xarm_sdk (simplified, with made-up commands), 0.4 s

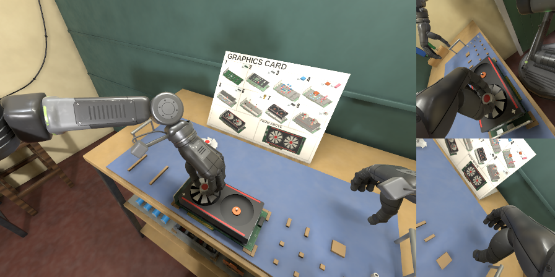R 408 -292 122, 0 0 -100, 100 1 0, 63, tips 15 8 125, 21 85 126, 4 86 126, -12 86 122, -27 88 109. L 420 70 88, 0 0 -100, 42 91 0, 21, tips 15 -27 125, 21 -62 126, 4 -64 125, -12 -57 122, -28 -58 109. Base. Camera 146 12 516, 73 12 -68, 14 -99 -2
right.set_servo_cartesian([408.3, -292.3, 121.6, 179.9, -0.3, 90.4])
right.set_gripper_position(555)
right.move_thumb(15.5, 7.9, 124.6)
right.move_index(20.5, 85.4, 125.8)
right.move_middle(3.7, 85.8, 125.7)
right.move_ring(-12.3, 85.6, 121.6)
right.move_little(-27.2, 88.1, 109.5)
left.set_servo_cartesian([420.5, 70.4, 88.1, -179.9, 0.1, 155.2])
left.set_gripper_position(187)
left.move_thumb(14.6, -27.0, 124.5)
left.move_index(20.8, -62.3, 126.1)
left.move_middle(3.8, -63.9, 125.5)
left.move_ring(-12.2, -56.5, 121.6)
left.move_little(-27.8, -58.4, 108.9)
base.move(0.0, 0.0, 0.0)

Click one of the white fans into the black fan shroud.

right.set_servo_cartesian([408.2, -292.4, 121.5, 179.9, -0.3, 90.4])
right.set_gripper_position(557)
right.move_thumb(15.6, 7.4, 124.6)
right.move_index(20.5, 86.1, 125.7)
right.move_ring(-12.3, 85.2, 121.5)
right.move_little(-27.2, 87.6, 109.5)
left.set_servo_cartesian([420.3, 70.5, 78.5, -179.9, 0.1, 155.1])
left.set_gripper_position(50)
left.move_thumb(16.1, -38.5, 122.5)
left.move_index(20.3, -54.3, 123.9)
left.move_middle(4.0, -60.1, 124.2)
left.move_little(-27.9, -59.1, 108.9)
